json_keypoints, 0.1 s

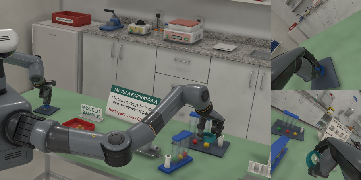R 703 -437 189, 0 0 -100, 100 -5 0, 49, tips 17 12 124, 26 78 125, 6 78 125, -14 42 57. L 443 454 47, 0 0 -100, -66 -75 0, 5, tips 17 -34 124, 25 -59 125, 6 -52 125, -13 -41 67. Base. Camera -359 -1312 859, 58 74 -35, 80 -60 7
{"right": {"points": [702.6, -436.0, 308.5, 668.3, -434.7, 188.4, 737.7, -438.3, 188.6], "thumb": [16.9, 12.0, 123.5], "index": [26.4, 78.5, 124.6], "middle": [5.6, 77.5, 124.7], "ring": [-13.5, 42.5, 56.7]}, "left": {"points": [442.8, 454.0, 167.3, 434.4, 445.1, 47.2, 450.8, 463.8, 47.3], "thumb": [16.7, -34.2, 123.5], "index": [24.5, -58.6, 125.0], "middle": [5.6, -52.4, 124.7], "ring": [-13.1, -40.5, 67.0]}, "base": [0.0, 0.0, 0.000]}

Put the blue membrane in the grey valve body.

{"right": {"points": [702.4, -436.2, 308.9, 675.5, -435.3, 188.7, 730.3, -438.1, 189.0], "thumb": [19.9, 42.1, 117.4], "index": [25.5, 62.6, 121.9], "middle": [5.6, 62.9, 120.7], "ring": [-13.3, 41.7, 57.3]}, "left": {"points": [445.1, 446.6, 204.0, 438.1, 439.6, 84.0, 451.4, 454.6, 84.0], "thumb": [17.8, -41.1, 121.5], "index": [24.6, -55.9, 123.4], "middle": [5.6, -50.1, 123.2], "ring": [-13.1, -40.6, 64.9]}}
